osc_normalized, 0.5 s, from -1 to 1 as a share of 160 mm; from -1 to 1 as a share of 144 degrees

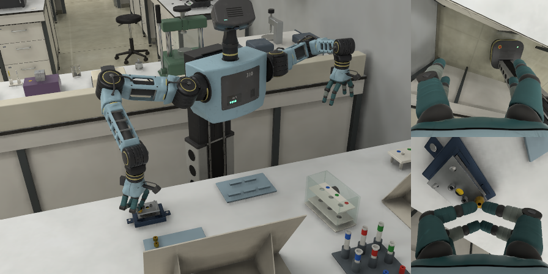R 219 -563 53, -11 -8 -99, 57 -82 0, 5, tips 19 -10 109, 19 11 109, -19 7 109, -19 -6 109. L 278 402 211, 0 0 -100, 0 -100 0, 112, tips 19 66 131, 19 -66 131, -19 -66 131, -19 66 131. Base. Camera 1361 -1053 988, -72 50 -48, 59 81 -4

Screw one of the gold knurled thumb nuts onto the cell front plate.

[0.021, 0.131, -0.001, 0.000, 0.003, -0.429, 1.00, 0.000, 0.008, -0.007, 0.000, -0.020, -0.013, 0.000, -0.015, -0.012, 0.000, 0.019, -0.013, 0.002, 0.000, 0.000, 0.000, 0.000, 0.000, -1.00, 0.000, 0.000, 0.000, 0.000, 0.000, 0.000, 0.000, 0.000, 0.000, 0.000, 0.000, 0.000, 0.000, 0.000, 0.000]
